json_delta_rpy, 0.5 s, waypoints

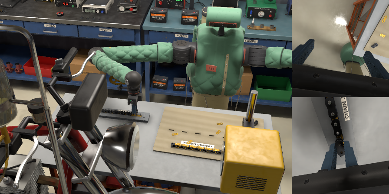R 589 -473 58, 0 1 -100, -100 7 0, 17. L 647 425 279, 0 0 -100, 0 -100 0, 110. Base. Camera 2142 -201 1342, -79 -11 -60, -12 99 -1

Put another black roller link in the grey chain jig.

{"right": {"position": {"x": -0.3, "y": 1.4, "z": 0.0}, "rotation": {"roll": 0.0, "pitch": -0.1, "yaw": 0.0}, "grip": 0.00}, "left": {"position": {"x": 0.1, "y": 0.2, "z": -0.2}}}
